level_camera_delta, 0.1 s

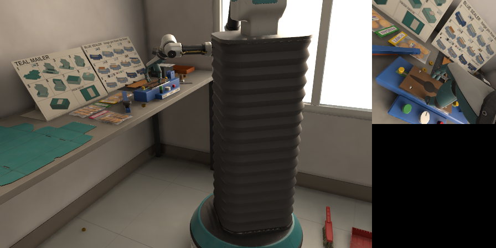R -192 412 1631, 0 100 -2, -86 1 52, 54, tips 15 13 125, 24 81 125, 7 83 125, -10 42 58, -22 41 53. Base. Camera 1277, -2 38 92, 100 5 0

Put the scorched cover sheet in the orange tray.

R500495500500500500485t501516498i499495499m500490498r500501498l500500499 B500500500
